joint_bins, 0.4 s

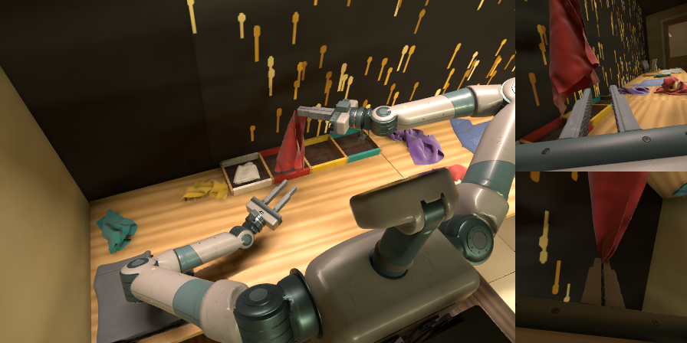R joints 128 56 -126 134 10 -30 -79, 633 -128 456, 76 61 -21, -63 78 0, 2. L joints 55 39 -96 114 90 28 -37, 549 -59 193, 43 -89 16, -90 -44 0, 32. Torso joints 735. Base. Camera -118 326 1097, 63 -25 -73, -37 -93 -1

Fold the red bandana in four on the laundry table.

128 128 128 128 128 128 128 0 128 109 135 120 153 130 104 63 128 128 128 128
